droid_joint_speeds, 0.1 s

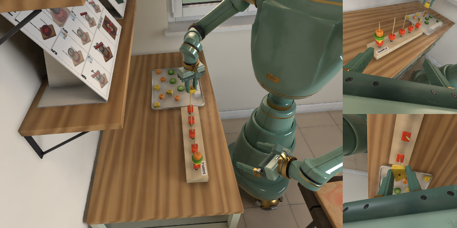R joints 32 40 -36 115 106 -141 22, 392 -246 973, 0 0 -100, 98 -21 0, 27. L joints 32 33 -28 76 128 -89 -55, 487 162 972, 5 -89 -45, -100 -5 0, 110. Torso joints 430. Camera 986 400 1719, -41 -56 -72, -77 64 -6

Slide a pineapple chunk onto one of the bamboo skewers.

[-0.08, 0.03, 0.06, 0.01, -0.07, 0.05, -0.09, 0.78, 0.01, 0.00, 0.00, -0.02, 0.01, -0.01, -0.01, 0.00, 0.000]
